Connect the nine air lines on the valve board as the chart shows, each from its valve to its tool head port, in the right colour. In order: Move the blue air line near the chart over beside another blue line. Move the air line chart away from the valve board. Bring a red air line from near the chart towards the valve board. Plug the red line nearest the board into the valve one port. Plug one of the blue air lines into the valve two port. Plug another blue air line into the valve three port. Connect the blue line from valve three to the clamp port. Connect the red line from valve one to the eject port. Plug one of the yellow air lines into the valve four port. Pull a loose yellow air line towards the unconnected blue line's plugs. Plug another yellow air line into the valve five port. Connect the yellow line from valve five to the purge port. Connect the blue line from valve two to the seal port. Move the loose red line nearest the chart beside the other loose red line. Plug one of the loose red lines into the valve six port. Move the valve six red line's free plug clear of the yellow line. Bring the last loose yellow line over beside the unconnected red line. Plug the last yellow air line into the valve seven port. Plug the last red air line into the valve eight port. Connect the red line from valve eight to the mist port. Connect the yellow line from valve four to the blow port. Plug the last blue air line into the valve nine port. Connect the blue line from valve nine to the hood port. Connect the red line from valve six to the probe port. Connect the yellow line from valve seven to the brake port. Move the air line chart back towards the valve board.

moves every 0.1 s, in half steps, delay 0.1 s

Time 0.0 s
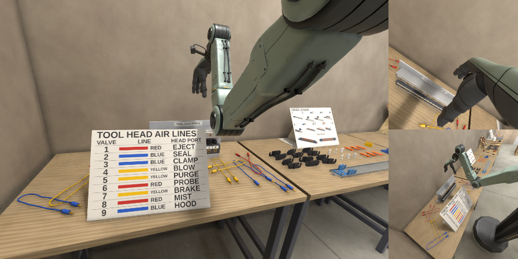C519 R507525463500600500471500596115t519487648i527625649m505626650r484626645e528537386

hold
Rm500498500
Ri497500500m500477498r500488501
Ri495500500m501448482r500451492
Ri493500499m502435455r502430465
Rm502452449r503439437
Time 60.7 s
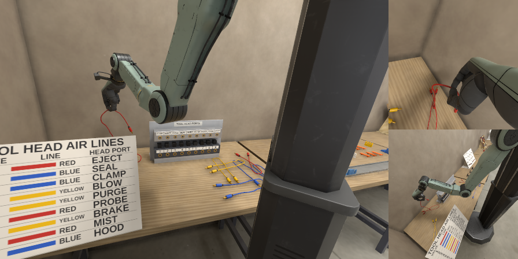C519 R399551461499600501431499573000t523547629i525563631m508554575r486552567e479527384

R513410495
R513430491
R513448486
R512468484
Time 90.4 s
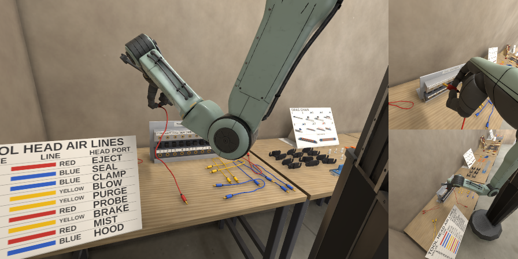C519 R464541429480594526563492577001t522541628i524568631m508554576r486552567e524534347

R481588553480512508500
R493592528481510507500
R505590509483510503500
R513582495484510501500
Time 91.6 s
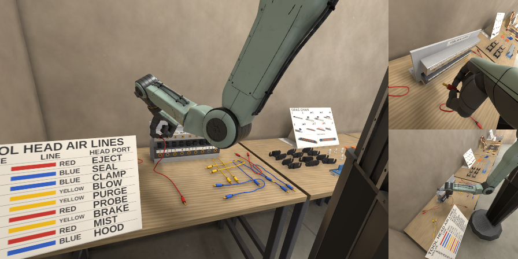C519 R464576435476597502576517563001t522541628i524568631m508554576r486552567e521532356

hold
hold
hold
hold
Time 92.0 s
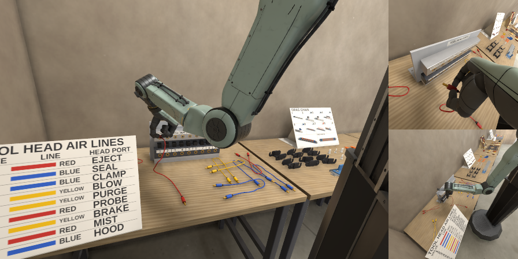C519 R464576435476597502576517563001t522541628i524568631m508554576r486552567e521532356

hold
hold
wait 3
R501516503498504504500
R500534509495510506500
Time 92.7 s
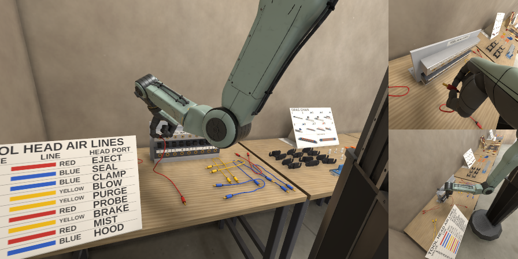C519 R464577435476597502576518563001t522541628i524568631m508554576r486552567e521532356

R501552516490518511500
R499568521487524514500
R500582524485526517500
R500586527484528519500
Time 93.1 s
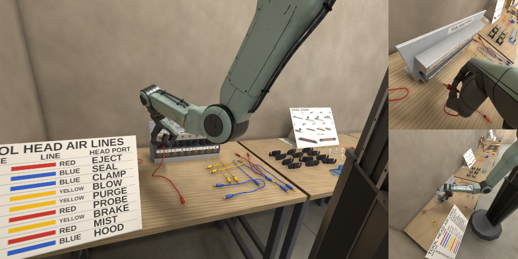C519 R463590439467594498582530549001t522541628i524568631m508554576r486552567e520531359

R501586525484530519500
R501578525487530518500
R500558524489524514500
R498538523492518512500
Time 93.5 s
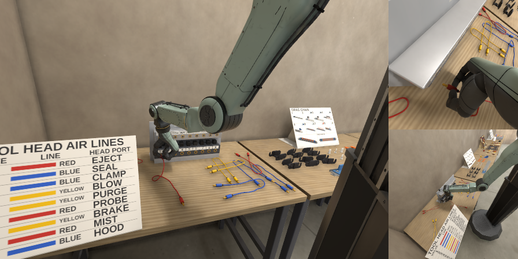C519 R463609444454589496585546526001t522541628i524568631m508554576r486552567e518528368

R496518518497510507500
R496504513499504502500
R498498508
hold
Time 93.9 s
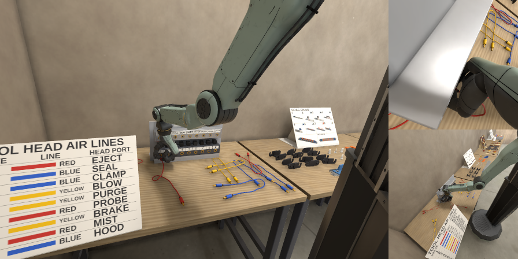C519 R462612448450586496585550519001t522541628i524568631m508554576r486552567e516524374

hold
hold
R499500502
R497502505
R497500507
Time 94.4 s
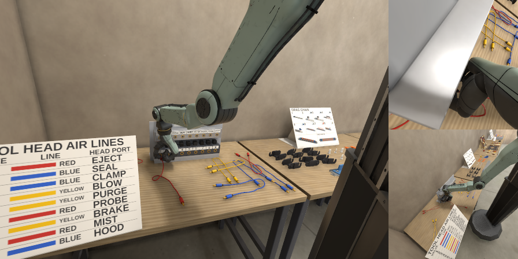C519 R462612448450586497585550519001t522541628i524568631m508554576r486552567e516524374

R497500505
R497500505
R499500506
R500498504
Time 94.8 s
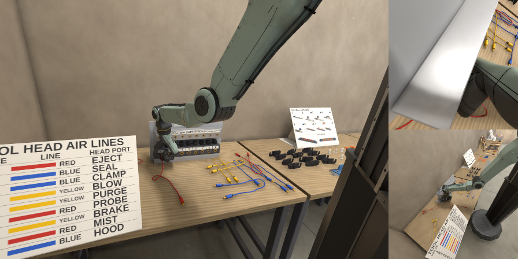C519 R461612450450586497585550519001t522541628i524568631m508554576r486552567e515523376

hold
Rt500506498i501494497
hold
Rt501508497i502492495m500500501r500500501
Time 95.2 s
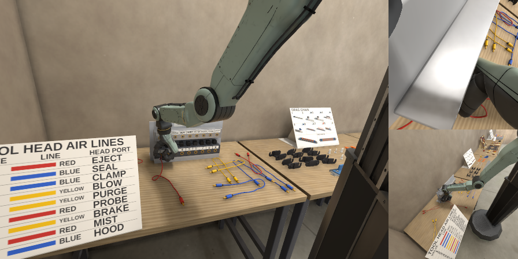C519 R461612450450586497585550519000t522541628i524568631m508554576r486552567e515523376

R496500503t502514494i503486492m500500502r500499502
R496500505502498501500t503519490i504481488m500500501
R497498507i503481487r499500500
R497498507t503519490i503480487m500500499r500501499
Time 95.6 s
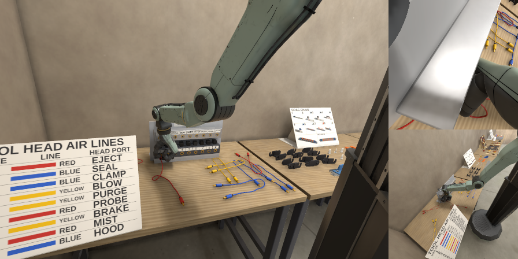C519 R461612450450586497584550520000t522543628i526568631m508554577r486551569e514522376

R494498508502498501500
R493498510m500500499
R495498511
R495498511
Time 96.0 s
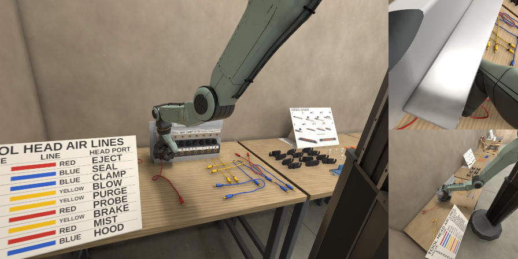C519 R461612452449586497584550521000t522543628i524568631m508554576r486552568e514522377

R493498510
R492498512
R491498514
R490496517
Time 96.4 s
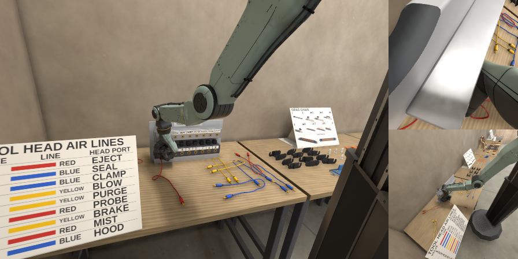C519 R461612452450586497584550520000t521543628i524568631m508554576r486552568e513521378

R489496519
R490496517
R490496517
hold
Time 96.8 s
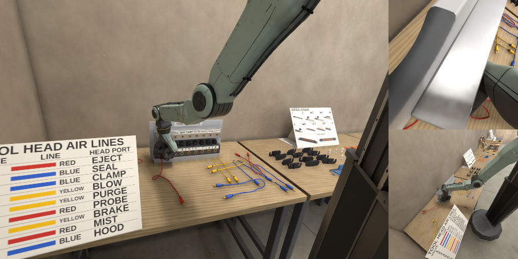C519 R460612453449586497584550520000t521543628i524568631m508554576r486552568e513521379

hold
hold
R496500503t502509496i502489494
R501500498t499500500i500499500
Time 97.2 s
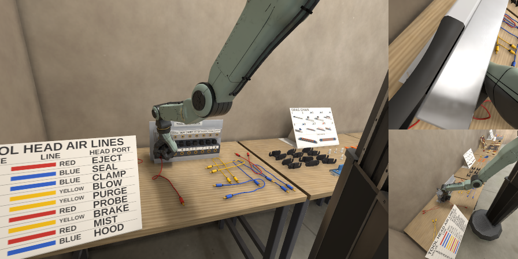C519 R460612454449586497584550520000t521543628i524568631m508554576r486552568e512520380

Rt500499500i500501500
hold
Rt500499500i500501500
Ri500501500
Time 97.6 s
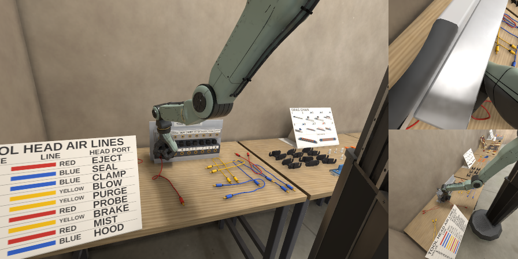C519 R460612453449586497584550521001t521542628i524570631m508554576r486552568e513521379

Rt500495500i499505499m500500501r500500501
R501500498t501492500i499508499m500499506r500498505
R506492496m500498509r500497508
R512484494t501498501i500503500m500498509r500497508
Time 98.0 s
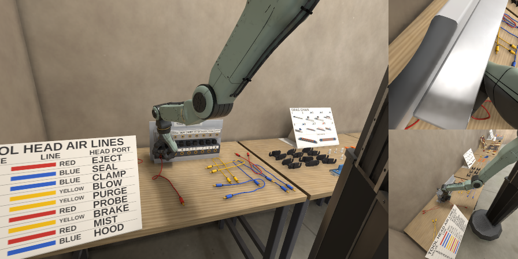C519 R460612453449586497584550521010t521536628i523576630m508553579r487550571e513521379

R517478493t501502500i500499500m500500507r500499506
R520474490m500501505r500500504
R524470487t500501500
R530470483502500501500
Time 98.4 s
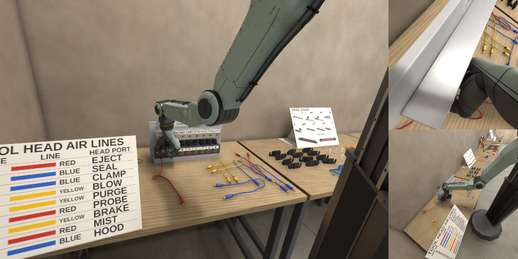C519 R464606451449586497584550521009t522536628i523577630m508552588r487549578e517524375

R542464478504498502500r500500501
R556458471505498503500
R567454468505498503500
R570452465506498501500
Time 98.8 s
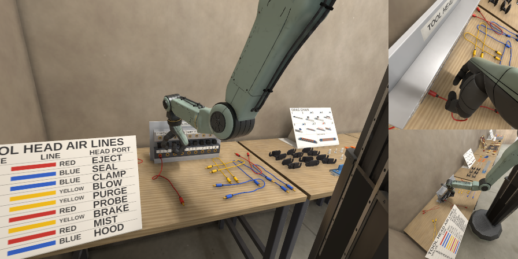C519 R475597446448586500583550523009t522536629i523576630m508553589r487549580e526531365

R559460469
R540472477502500501500
R521486488502500501500
hold
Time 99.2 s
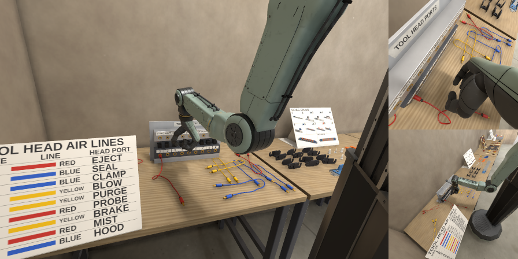C519 R486589440448585502583550525009t522536629i523576630m508553589r487549580e535535354

R500500500
hold
hold
R509502495502492501500
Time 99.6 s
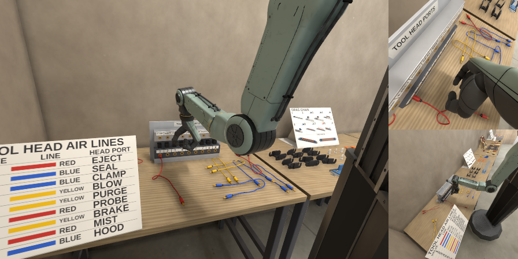C519 R487589440448585502583550526009t522536629i523576630m508553589r487549580e535535353

R521506488504484500500
R540512477506472501500
R555514469509460500500
R565518462511452501500
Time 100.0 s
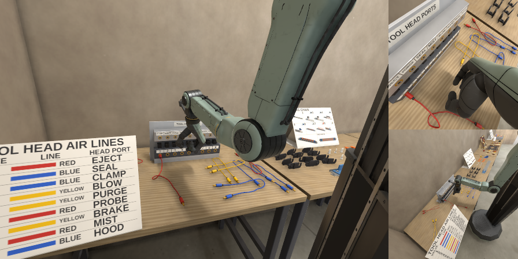C519 R493591436448585496577549541009t522536629i523576630m508553589r487549580e539537348

R571520459513450500500
R569520458513450500500
R565518458514452498500
R562518459514454498500
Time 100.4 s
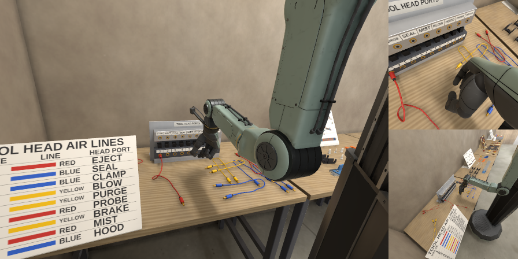C519 R508595427451586485555544571009t522536629i523576630m508553589r487549580e548538331

R557518459515456496500
R554516462513458495500
R552516461513460495500
R551516462513462495500
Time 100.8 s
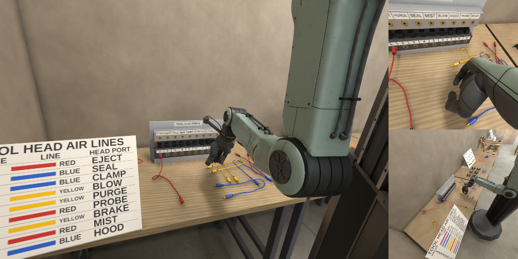C519 R522599418460589479528534590009t522536629i523576630m508553589r487549580e549537317

R549516463514464494500
R544518463517464493500
R542518463517464493500
R541520464514466494500
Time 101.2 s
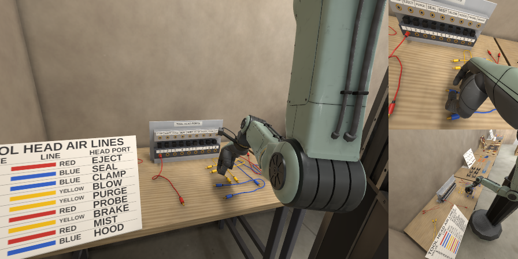C519 R532603409470593480503522598009t522536629i523576630m508553589r487549580e545535307

R538520467515466492500
R535522468515464492500
R531526473517464493500
R526530475519466493500
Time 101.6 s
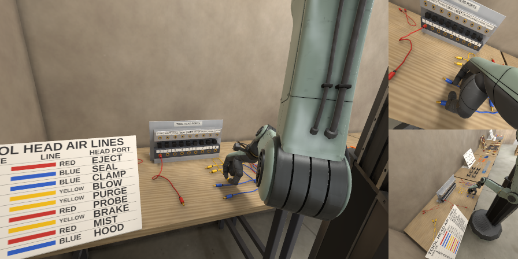C519 R541607403479597485477510597009t522536629i523576630m508553589r487549580e537533303

R518526482517470493500
R510522489512476494500
R504514495506486496500
R503506499
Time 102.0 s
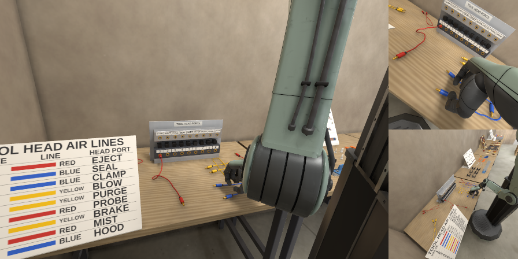C519 R545613399486599492458501591009t522536629i523576630m508553589r487549580e532533305

hold
R500500500500500500500
hold
hold
R497508496
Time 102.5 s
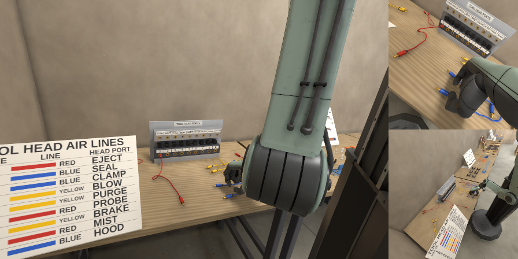C519 R545613399486599493457500590009t522536629i523576630m508553589r487549580e532533305

R493520492500502500500
R491528491
R492530494
R495530497
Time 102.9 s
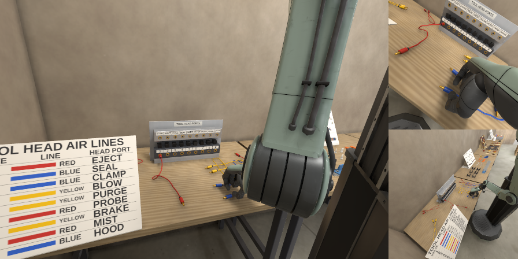C519 R543618398486599493458501591009t522536629i523576630m508553589r487549580e532533304

R498528499
R500520500
hold
hold
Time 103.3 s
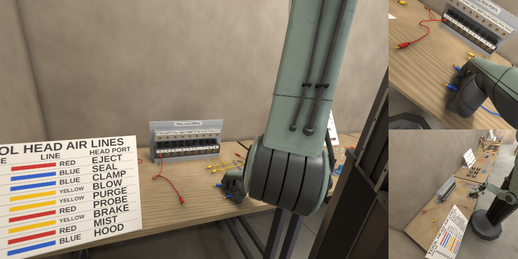C519 R543623398486599493458500591009t522536628i523576630m508553589r487549580e533533306

Rt500501500i500498500
Rt500504500i500495500
hold
Ri501495500
Rt500502500i501495500
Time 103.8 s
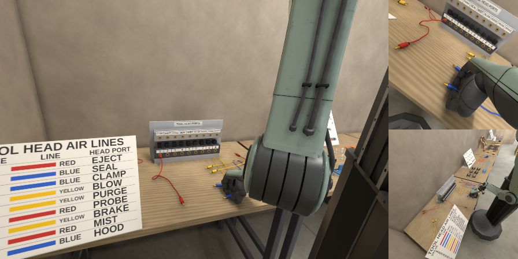C519 R543623398486599493458500591004t522539628i524572630m508553589r487549580e533533306

Ri501495500
Rt500499500i500500499
Rt500501498i500498498m500500498r500500498
Rt501504497i501497497m500500496r500500496
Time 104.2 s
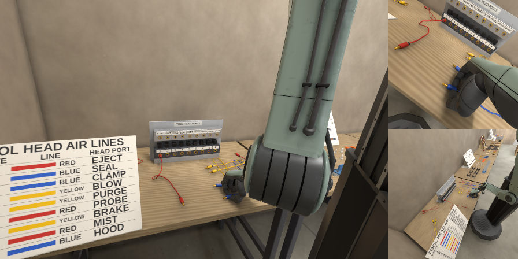C519 R543623398486599493458500591002t522540629i525569631m508553589r487549580e533533306

Rt501504498i501496498
R500498500t501505499i501495499m500500496r500500496
R500492500m500500496r500500497
R500488500m500500496r500500497
